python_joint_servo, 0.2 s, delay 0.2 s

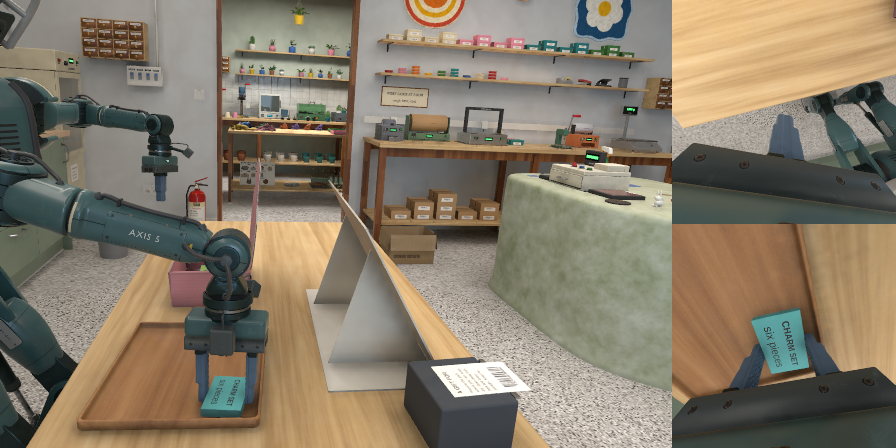R joints 76 43 -92 40 88 -76 -83, 568 -480 820, -1 -7 -100, 99 -16 0, 56. L joints 85 88 -89 121 93 -84 6, 344 372 932, 0 -10 -100, -44 -89 9, 0. Torso joints 385. Base. Camera 595 -1142 1244, 18 95 -24, 98 -17 5
right.servo_j([1.333, 0.758, -1.604, 0.695, 1.542, -1.320, -1.455])
right.gripper.move(0.056)
left.servo_j([1.488, 1.531, -1.559, 2.105, 1.615, -1.458, 0.108])
left.gripper.move(0.000)
torso.move(0.385)
base.move(0.000, 0.000, 0.000)

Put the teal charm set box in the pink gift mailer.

right.servo_j([1.342, 0.759, -1.626, 0.697, 1.558, -1.316, -1.452])
right.gripper.move(0.045)
left.servo_j([1.488, 1.531, -1.560, 2.105, 1.615, -1.458, 0.108])
